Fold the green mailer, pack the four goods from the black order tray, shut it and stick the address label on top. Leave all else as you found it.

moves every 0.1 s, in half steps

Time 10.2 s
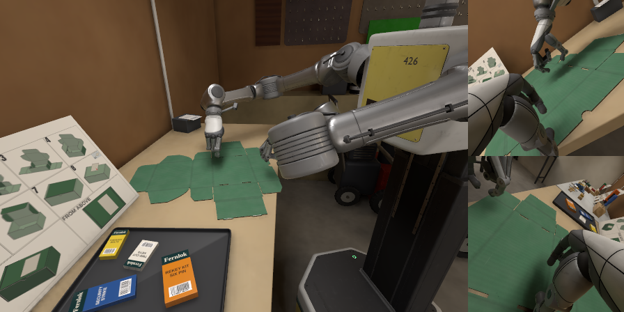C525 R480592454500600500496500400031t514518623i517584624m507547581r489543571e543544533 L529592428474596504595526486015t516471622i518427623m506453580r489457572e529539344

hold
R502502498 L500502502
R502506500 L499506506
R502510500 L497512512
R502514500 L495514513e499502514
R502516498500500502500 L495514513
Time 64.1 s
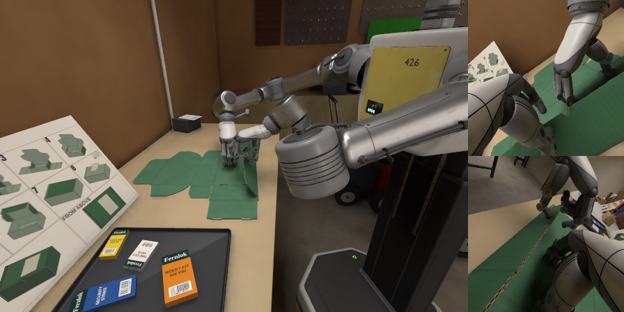C525 R493598453499600497503497400071t512508634i525595635m506595634r489595631e550546538 L503587426478598501597522495013t516470622i518427623m506453580r489457572e531543336

L513494495499502504500
L522492495501500506500
L528494496501500506500e500500502
L531496497501500506500
L533498499501500506500t500500499
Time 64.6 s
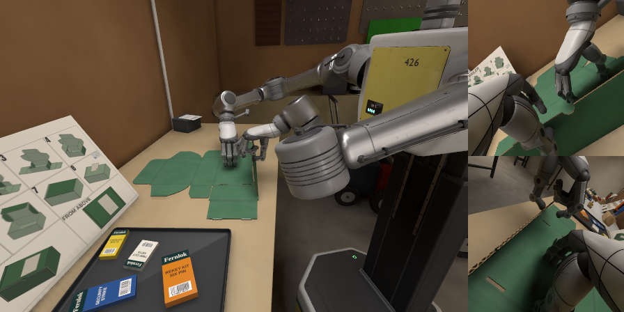C525 R493598453499600497503497400071t512508634i525595635m506595634r489595631e550546538 L509586426473596502596527494014t516471623i518427623m506453580r489457572e531544337

L533504499501500506500t500500499
L529506498500500508500
L523506497
L515504497500500502500t500500501
L507502497
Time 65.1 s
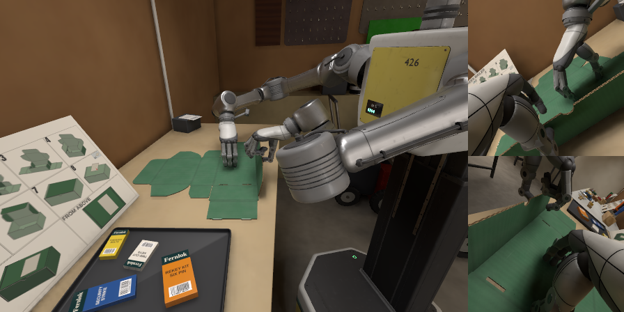C525 R493598453499600497503497400071t512508634i525595635m506595634r489595631e550546538 L515587425468595502594532494015t516471622i518427623m506453580r489457572e532547338

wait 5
L500500500
hold
Lt500499499
hold
hold
L506500499499500504500
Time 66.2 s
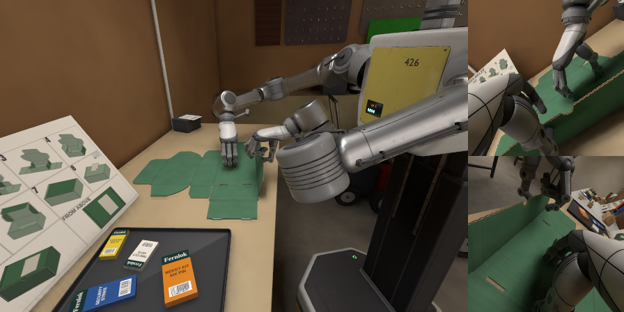C525 R493598453500600497503497400071t512508634i525595635m506595634r489595631e550546538 L516587425467595502594533494015t516471622i518427623m506453580r489457572e532547338

L511502498e499498504
L513504499502500502500
L511502498
L506502499
hold
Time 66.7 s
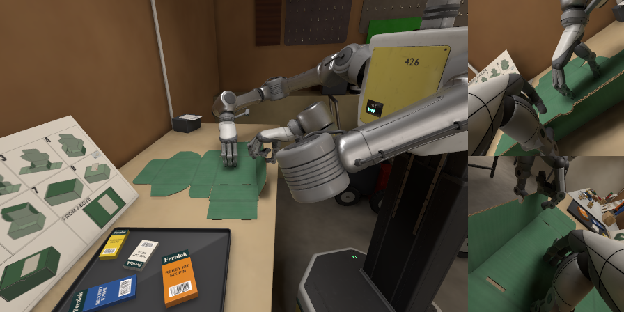C525 R493598453499600497503497400071t512508634i525595635m506595634r489595631e550546538 L518588425466594502594534494015t516471622i518427623m506453580r489457572e532548339

hold
Lt500500501
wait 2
L504502499500500502500
L509504498499500504500
L509506498t500500499
L509506498
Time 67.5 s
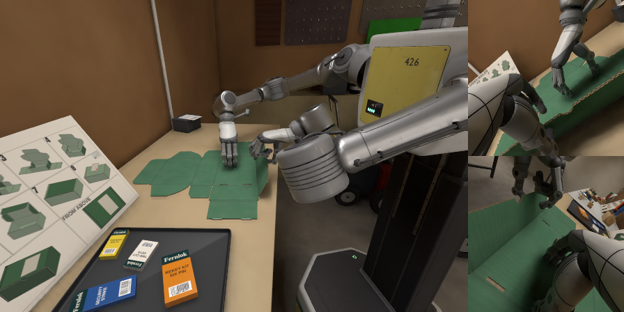C525 R493598453499600497503497400071t512508634i525595635m506595634r489595631e550546538 L519588425464593502593536494015t516471623i518427623m506453580r489457572e532549340

hold
hold
hold
L494494499
L488490499500500498500
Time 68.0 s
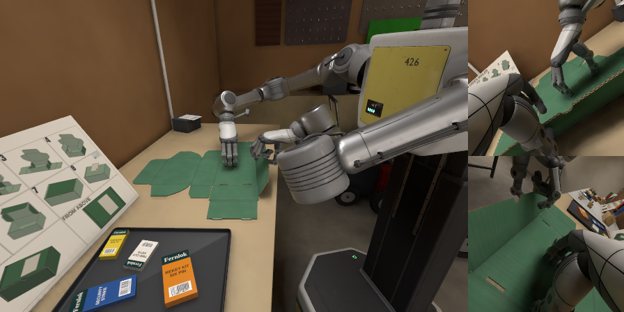C525 R493598453499600497503497400071t512508634i525595635m506595634r489595631e550546538 L519589425464593502593536494015t516471622i518427623m506453580r489457572e532549340

L482488500501500494500
L477488501499500494500e494482490
L471490500499500494500t500499500
L469490501499500494500
L467494501500500492500
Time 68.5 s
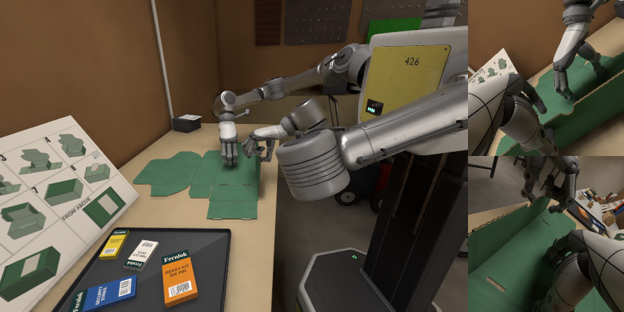C525 R493598453499600497503497400071t512508634i525595635m506595634r489595631e550546538 L513586426470595501595530494016t516473622i518427623m506453580r489457572e531545338

L467498501500500492500t500498500
L467500501502500492500e496486491
L467504501501500494500t501497500
L467508501499500494500
L469510501500500492500t501495499
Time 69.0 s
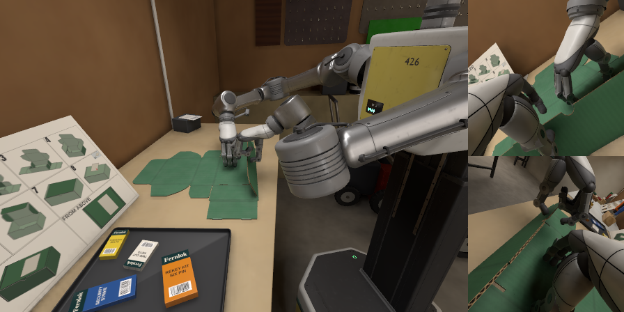C525 R493598453499600497503497400071t512508634i525595635m506595634r489595631e550546538 L504587426477597501597523494017t516474623i518427623m506453580r489457572e531543336

L473514502500500492500
L473518500499500494500t501494499
L477518501501500496500
L482516500501502496500t501495499
L484516498501500496500t501493499
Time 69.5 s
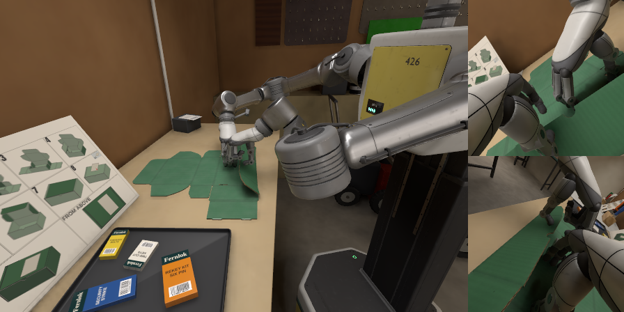C525 R493598453499600497503497400071t512508634i525595635m506595634r489595631e550546537 L499590427484599501598516494018t516475622i518427623m506453580r489457572e531543336

L486518499
R505524503 L490518498500500500500t502490500
Lt502488500
Lt502487500
Lt502486500
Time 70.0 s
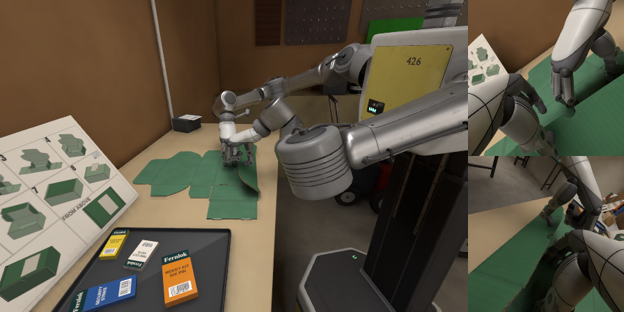C525 R493598453499600497503497400071t512508634i525595635m506595634r489595631e550546537 L498591427485599501599515493019t515476621i518427623m506453580r489457572e531543336

Lt502486500
Lt503485500
L490514498t503485500
Lt503484500e498498502
hold
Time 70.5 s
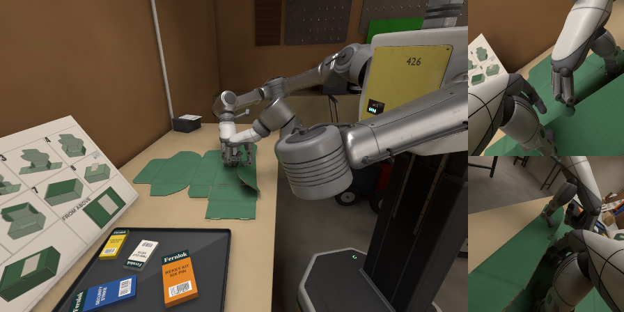C525 R493598453499600497502497400071t512508634i524595635m506594634r489595631e550547537 L498591427486599501599515493017t516473622i518427623m506453580r489457572e531543336

R506524501 Lt503485499
hold
Lt503485498
hold
Lt503485498
hold
Lt503484498
Lt503484497
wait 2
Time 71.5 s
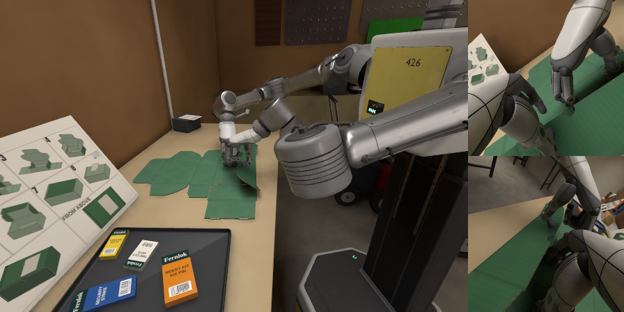C525 R493598453499600497502497400071t512507634i524594635m505594634r489595631e550547537 L498592427485599501599515493015t516472622i518427623m506453580r489457572e530542335

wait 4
Lt503484497
hold
hold
Lt503485497
hold
hold
hold
L498504500499498504500t503486498
L504496499499498506500
L513490497500498508500
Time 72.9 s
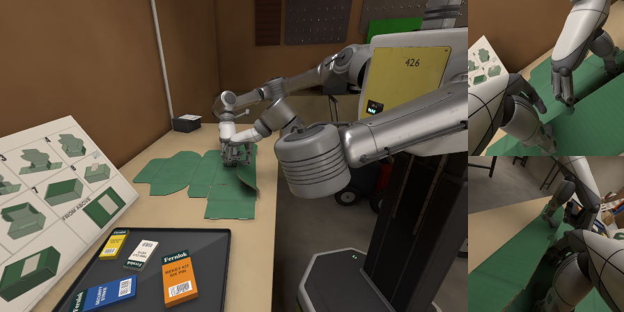C525 R493598453499600497502497400071t512507634i524595635m505594634r489595631e550547538 L498591427484599501598516493009t517466622i518427623m506453580r489457572e530542336

L522484495500498508500t501493499
L530482494500500508500t501498499
R506522501 L536484496500500510500t500502500
L540488497500500510500t499505501
L539490499500500508500t499506502e500502508
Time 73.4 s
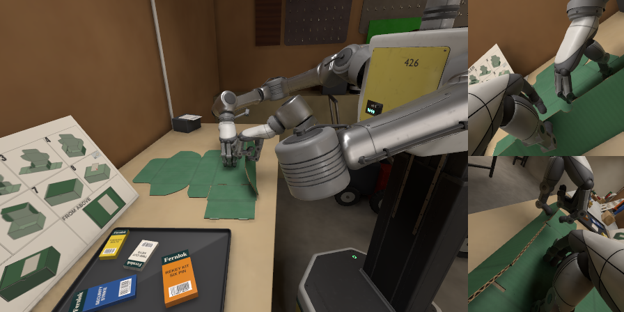C525 R493598453499600497502497400071t512507634i524595635m506594634r489595631e550546538 L507586426475597501597525494007t518463621i518427623m506453580r489457572e531544336

L539496499500500508500t499507501
L541498499500500510500t499506501
L539504499500500508500t499505501
L533508499501500506500
L525508497501500506500
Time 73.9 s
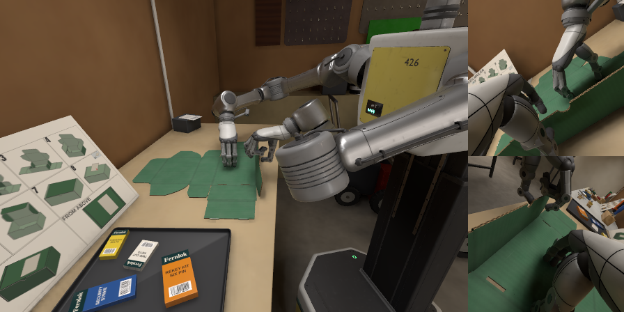C525 R493598453499600497502497400071t512507634i524595635m506594634r489595631e550546538 L516587426467594502594533494014t516471623i518427623m506453580r489457572e532547339

L517506498
hold
L504502499e498494502
hold
hold
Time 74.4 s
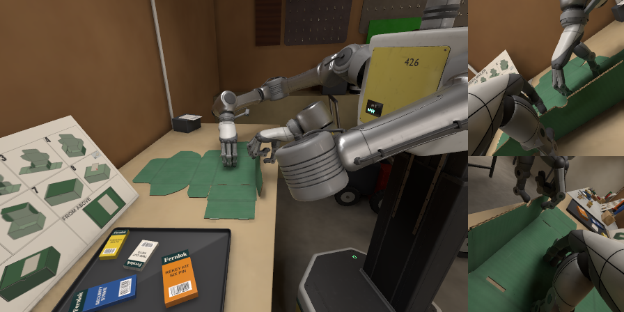C525 R493598453499600497502497400071t512507634i524595635m506594634r489595631e550546538 L518588426466594502594534494015t516471623i518427623m506453580r489457572e532547339

L500498498
R508512502e497498495 L500490498e500490500
R508498502e497482495 L500476500e500476500
R506476501e495466495 L502460500e500464500
R504454499e493456496 L504448499e500456500
